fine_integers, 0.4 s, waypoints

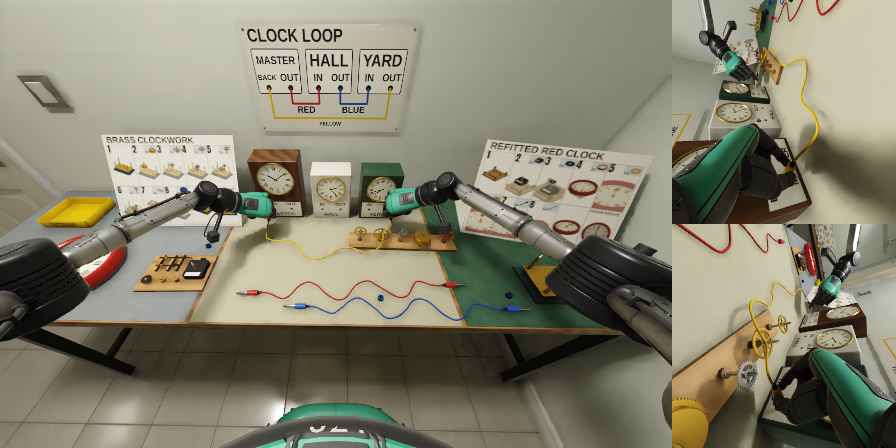R 655 -183 883, 52 3 -85, -5 100 0, 1, tips 15 36 124, 16 59 125, 7 45 64, -10 42 57, -22 42 52. L 654 226 877, 60 -1 -80, 2 100 0, 1, tips 15 -35 125, 16 -59 126, 7 -44 64, -10 -43 57, -22 -41 52. Base. Head 0 42. Camera 104 0 1389, 71 0 -71, 0 -100 0
65540,-18334,88258,-653,25916,184,53,1527,3648,12378,1601,5940,12541,685,4463,6390,-982,4239,5685,-2212,4200,5173,65427,22596,87747,190,24987,-70,101,1511,-3547,12460,1559,-5885,12597,662,-4412,6444,-1027,-4299,5696,-2158,-4110,5185,0,0,0,2,7370

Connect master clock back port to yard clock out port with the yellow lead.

65531,-18230,88091,-484,25529,115,0,1540,4298,12189,1697,5311,12327,664,4487,6354,-1014,4288,5620,-2182,4201,5186,65201,22646,87577,298,25078,-109,0,1576,-4429,12190,1695,-4955,12327,658,-4413,6459,-1013,-4295,5620,-2159,-4156,5131,7,2,-3,0,7367
